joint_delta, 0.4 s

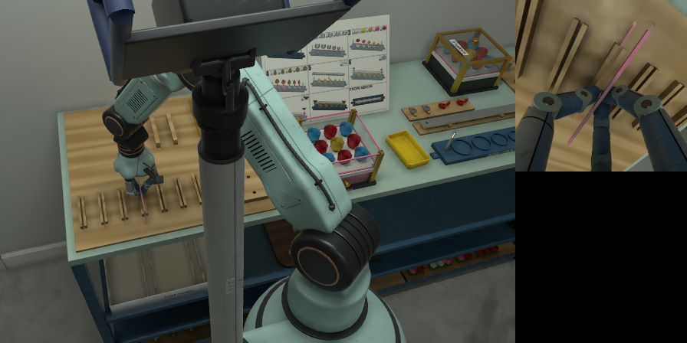R joints -34 39 99 -8 35 -49, 412 291 58, 0 0 -100, 2 100 0, 0, tips 0 -10 146, 5 4 146, -5 4 146. Torso joints 272. Base. Camera -389 317 1030, 60 -26 -75, -32 -94 7

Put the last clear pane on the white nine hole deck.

R500495500501505499520t500520488i475485479m523486480 B500500500
